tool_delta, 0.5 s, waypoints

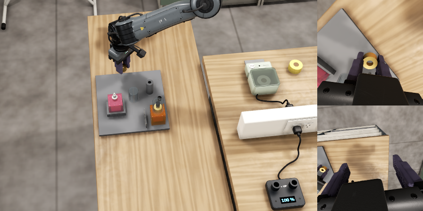R -280 1214 1407, 0 100 0, -21 0 98, 94. L -120 1411 1163, 0 100 0, 65 0 76, 29. Base. Camera 1474, 1 82 57, 100 -1 0

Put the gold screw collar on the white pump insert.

R500500500500500500500 L449422440500500387472 B500500500
